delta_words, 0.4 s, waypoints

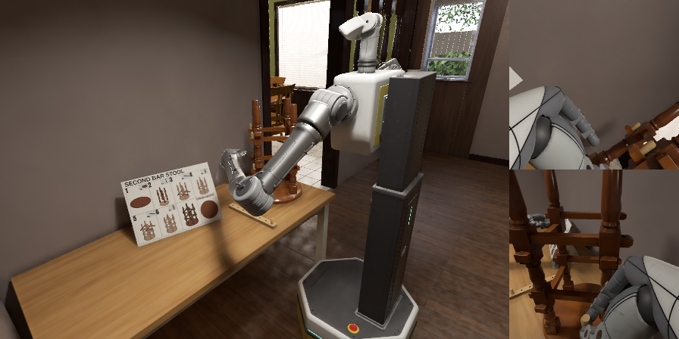R 327 457 1670, -6 82 -57, -100 0 9, 0, tips 17 38 133, 18 61 135, 7 49 67, -11 46 60. L -90 479 1372, 65 0 76, 76 0 -65, 14, tips 15 -30 134, 16 -72 136, 7 -47 80, -11 -44 71. Base. Camera 1411, -2 39 92, 100 4 0

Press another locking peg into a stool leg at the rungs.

R left 81 up 88 away 59 tipnear 1 ccw 6 close 1t504526489i504474487m500500500r500500500 L right 0 tipaway 0 close 1t500500500i500500500m500500499r500500500 B500500500
